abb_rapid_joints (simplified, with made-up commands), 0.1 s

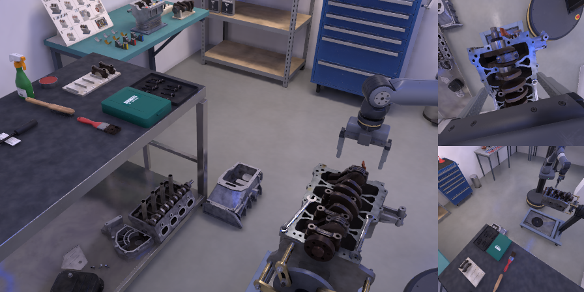R joints -15 50 39 0 91 -64, 639 152 1093, 0 0 -100, -98 19 0, 110. Torso joints 530. Base. Camera 807 1214 1864, 19 -78 -60, -97 -25 2
MoveAbsJ [-14.6,50.2,38.7,0.2,90.9,-64.2], v10, fine, tool0;
g_MoveTo 109.6;
Set_torso [530.0];
Set_base [0.0,0.0,0.0];

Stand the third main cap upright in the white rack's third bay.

Set_base [13.5,47.7,-1.0];
